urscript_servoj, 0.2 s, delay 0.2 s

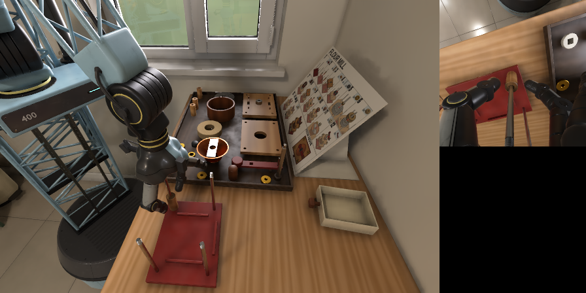R joints 7 34 13 121 -17 27 -81, 610 39 917, 0 0 -100, -18 98 0, 45, tips 0 -35 176, 30 122 160, 0 33 178, -30 120 161. Torso joints 555. Camera 912 -141 1364, -46 60 -66, 81 59 -3
servoj([0.1250, 0.5931, 0.2351, 2.1046, -0.2881, 0.4753, -1.4217])
rq_move(180)
set_thumb([0.000, -0.035, 0.176])
set_index([0.030, 0.122, 0.160])
set_middle([0.000, 0.033, 0.178])
set_ring([-0.030, 0.120, 0.161])
set_torso([0.555])

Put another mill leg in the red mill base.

servoj([0.1296, 0.5845, 0.2386, 2.1081, -0.2860, 0.4802, -1.4248])
set_index([0.030, 0.124, 0.157])
set_ring([-0.030, 0.124, 0.158])
